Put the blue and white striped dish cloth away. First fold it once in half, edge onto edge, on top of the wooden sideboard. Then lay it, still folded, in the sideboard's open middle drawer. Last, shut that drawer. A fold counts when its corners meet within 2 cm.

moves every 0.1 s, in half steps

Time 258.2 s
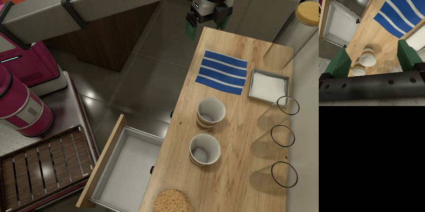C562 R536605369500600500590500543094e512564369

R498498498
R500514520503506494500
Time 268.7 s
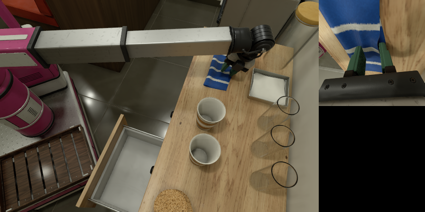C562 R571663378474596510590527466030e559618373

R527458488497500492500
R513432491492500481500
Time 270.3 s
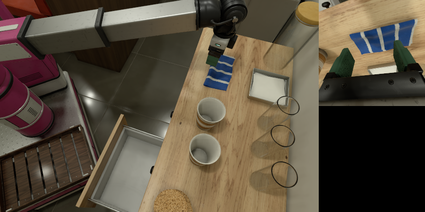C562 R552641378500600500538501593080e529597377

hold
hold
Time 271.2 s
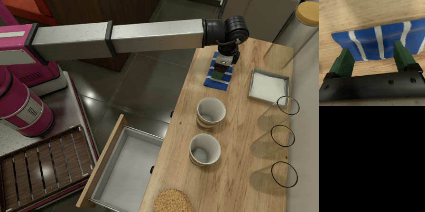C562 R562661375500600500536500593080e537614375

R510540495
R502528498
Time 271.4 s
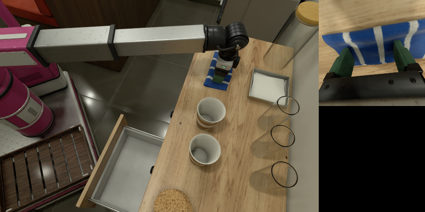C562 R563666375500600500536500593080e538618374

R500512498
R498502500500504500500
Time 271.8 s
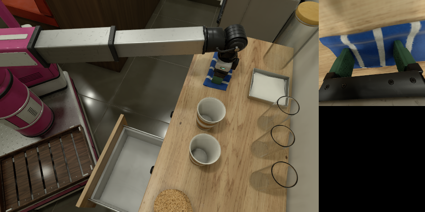C562 R563667375500600500541500591080e538619375

R475502510500560500500
R475502512500564500500
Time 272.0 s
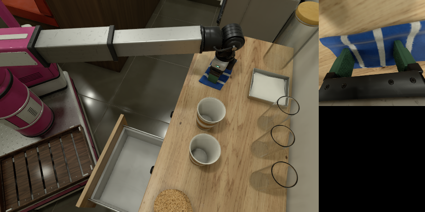C562 R561667376500600500559500581080e536619376

R475502512500564500500
R473502512500562500500
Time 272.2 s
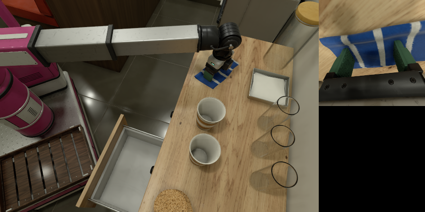C562 R558667378500600500576500566080e533619377

R473502512502562500500
R473502512502564500500
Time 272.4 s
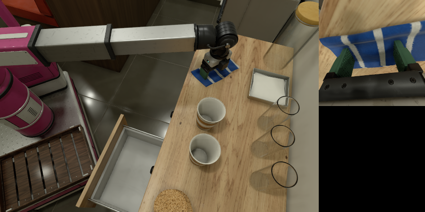C562 R556667379500600500588500548080e531620378

R475502512500564500500
R475504512500564500500
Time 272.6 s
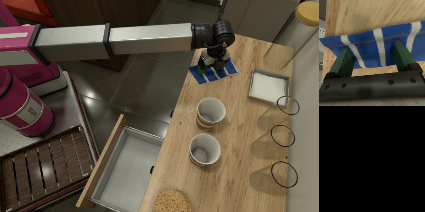C562 R553667380500600500596500527080e528620379

R473502512500562500500
R473502512502562500500
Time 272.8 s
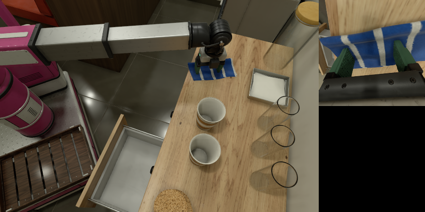C562 R552667381500600500599500511080e526620380

R473502512502564500500
R475502510500560500500
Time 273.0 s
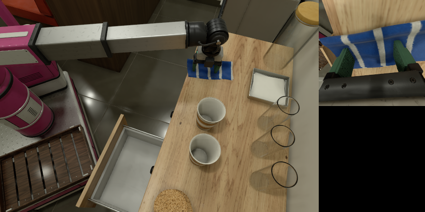C562 R549667383500600500599500483080e524620381

R482502506500538500500
R492502503500516500500
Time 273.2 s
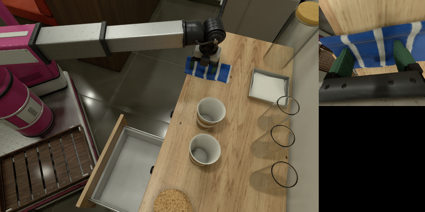C562 R547667383500600500595500468080e522620382

hold
hold
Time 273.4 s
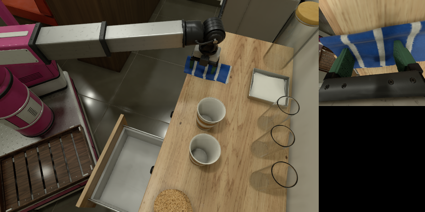C562 R547667383500600500594500467080e522620382

R498482498497500492500
R494466501494500482500
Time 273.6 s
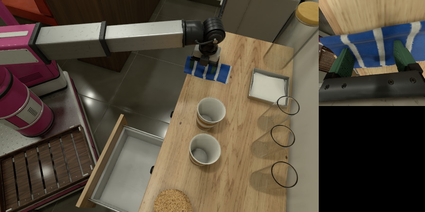C562 R547666383501600499594498467080e521619383

R475464508489500471500
R453478516487502461500
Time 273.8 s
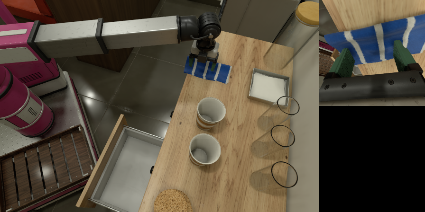C562 R545662384511599496594488467080e515616385

R441486519484500455500
R443492517484500451496
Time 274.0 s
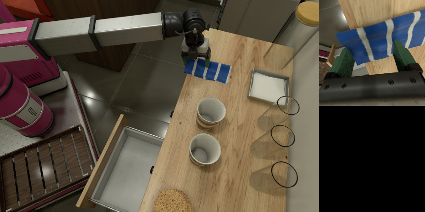C562 R539661386526596490590472468080e501617389

R459504512482500449500
R475516508481500447491
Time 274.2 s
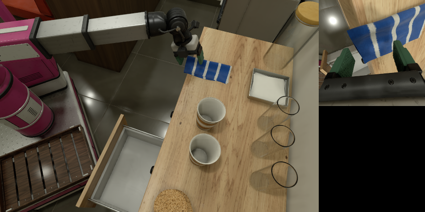C562 R534662388543589485584454470076e488620393

R486524503481500447500
R488526503481500445500
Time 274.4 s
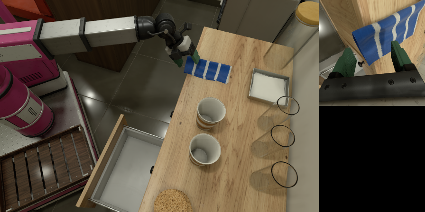C562 R533664388559578479573437474071e479627395

R496524500481500447500
R504518498482500449489
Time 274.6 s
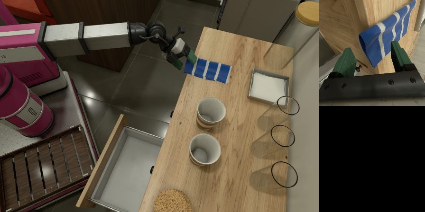C562 R532667388573564474560423478071e472636398

R513508493482500449500
R515496493484500453480
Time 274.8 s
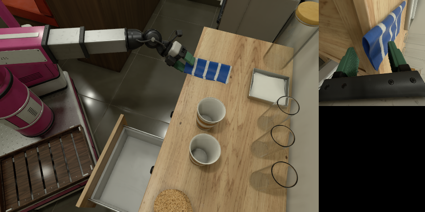C562 R534669388583548470545412484060e469644399

R508476497487498467500
R496464502492500481480
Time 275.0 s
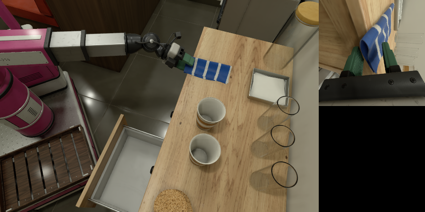C562 R535667388588535469533406488040e467648399

R490476503497500490500
R492498501500500496481
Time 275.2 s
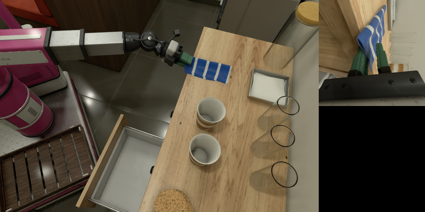C562 R534664388590531468529405490020e466647400

R494508499
R494510499
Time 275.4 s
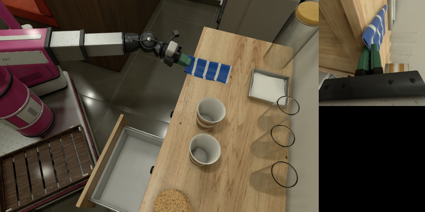C562 R534666388590531468529405490003e465648400

hold
hold
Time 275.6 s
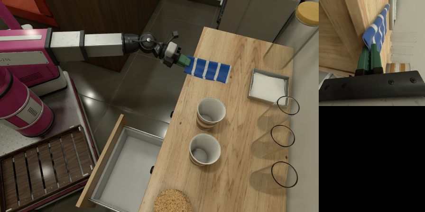C562 R533667388590531468529405490003e465649400

hold
R506474495505502516500
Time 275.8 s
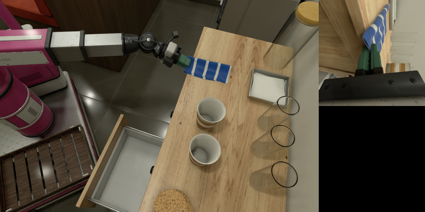C562 R533667388590531468529405490003e465649400

R511450493513502533500
R515438493516500543500
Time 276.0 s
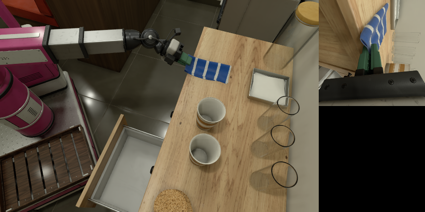C562 R534662388585541469539409486003e468641399

R515436493516498543500
R518436494516498545500
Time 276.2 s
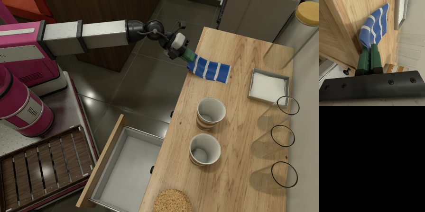C562 R536657387580552471549415482003e473629397

R515434493518500547500
R515432493518500549500
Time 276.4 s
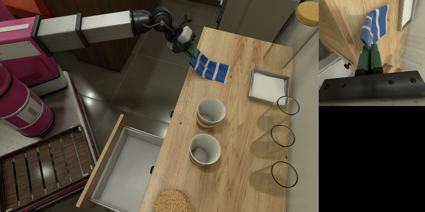C562 R538649387568570476566428477003e480618395

R513432493518500549500
R512432495518500549500
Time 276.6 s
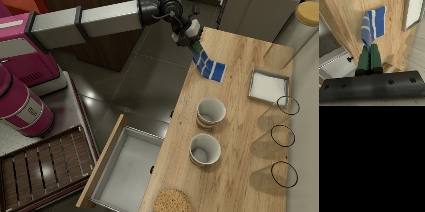C562 R539642386554582481577442473003e488606393

R510430495518500549500
R502430496516500549500
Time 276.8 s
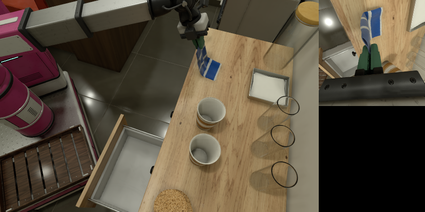C562 R540635386539591487586458470003e497596390

R494430499516500549500
R486428501518502549500
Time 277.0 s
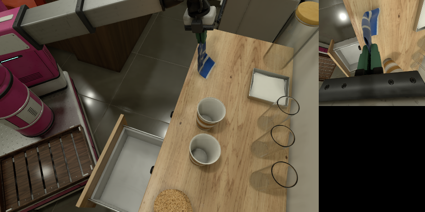C562 R540628386523597492592476468003e504587388

R484428503516502547500
R488452501511500533500
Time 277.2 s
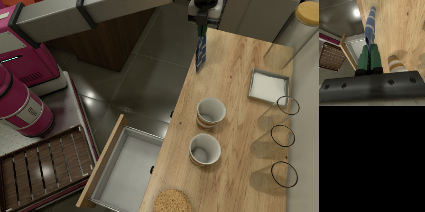C562 R538621387507600498594493467003e511578386

hold
hold
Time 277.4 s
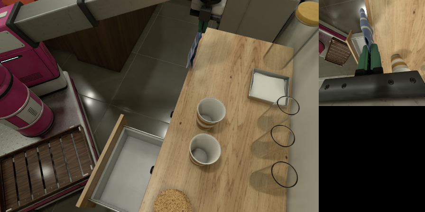C562 R538618387500600500594500467003e514576385

hold
hold
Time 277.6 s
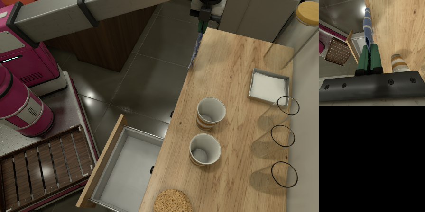C562 R538619387500600500594500467003e514576385

hold
hold
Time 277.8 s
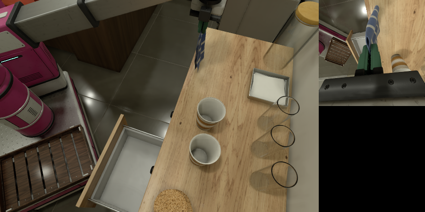C562 R538619387500600500594500467003e514576385

R500498498
hold
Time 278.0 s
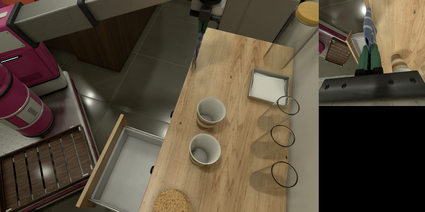C562 R538619387500600500594500467003e514576385

hold
R498498498
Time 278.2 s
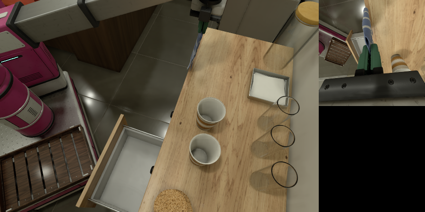C562 R538619387500600500594500467003e514576385

hold
hold
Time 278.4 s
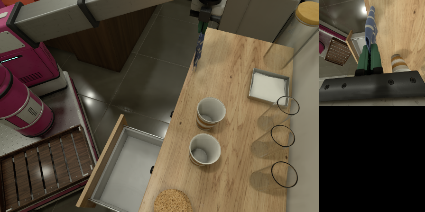C562 R538619387500600500594500467003e514577385

hold
hold
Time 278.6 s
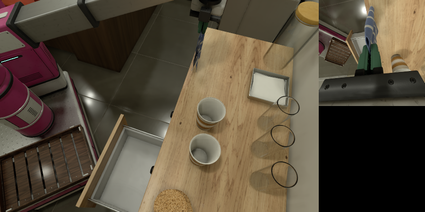C562 R538619387500600500594500467003e514577385

hold
hold
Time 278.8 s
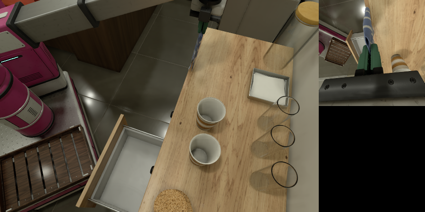C562 R538619387500600500594500467003e514577385

hold
hold
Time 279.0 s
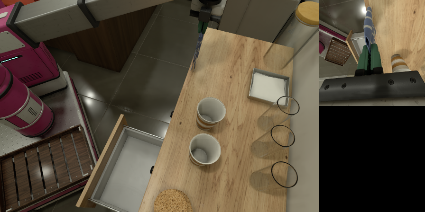C562 R538619387500600500594500467003e514577385

hold
hold
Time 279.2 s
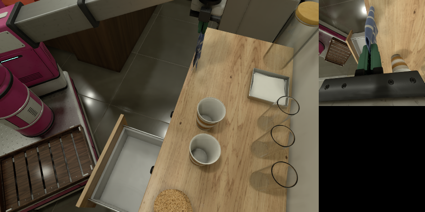C562 R538619387500600500594500467003e514577385

hold
hold
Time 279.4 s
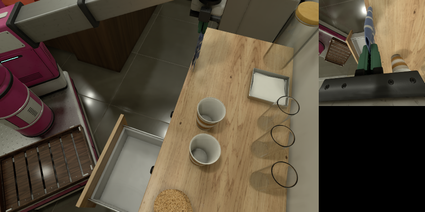C562 R538619387500600500594500467003e514577385

hold
hold
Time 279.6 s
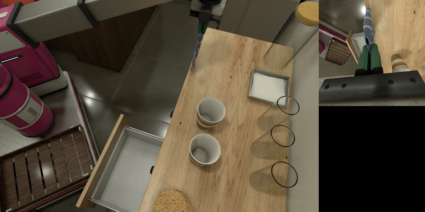C562 R538619387500600500594500467003e514577385

hold
hold
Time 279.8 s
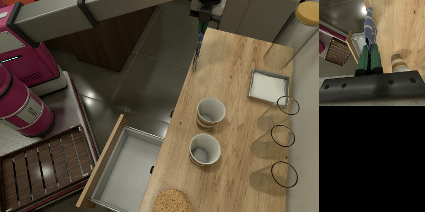C562 R538619387500600500594500467003e514577385

hold
hold
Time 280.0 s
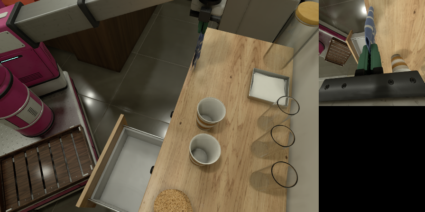C562 R538619387500600500594500467003e514577385

hold
hold
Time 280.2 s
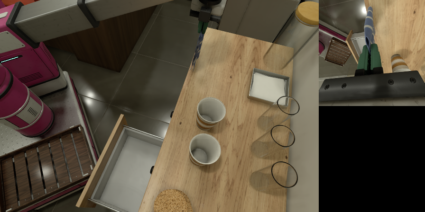C562 R538619387500600500594500467003e514577385

hold
hold
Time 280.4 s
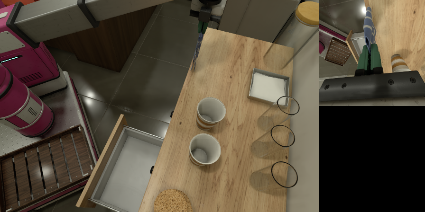C562 R538619387500600500594500467003e514577385

hold
hold
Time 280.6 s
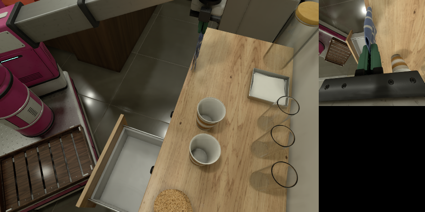C562 R538619387500600500594500467003e514577385

hold
hold
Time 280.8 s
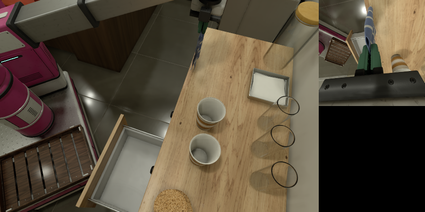C562 R538619387500600500594500467003e514577385

hold
R494498497500498500500
R465500487500486500500
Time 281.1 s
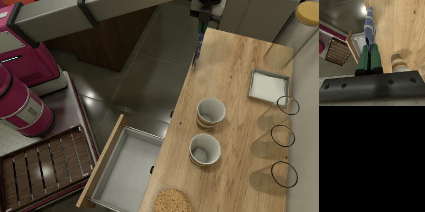C562 R538619386500600500595500467003e513577385

R432502476500470500500
R413502469500462500500
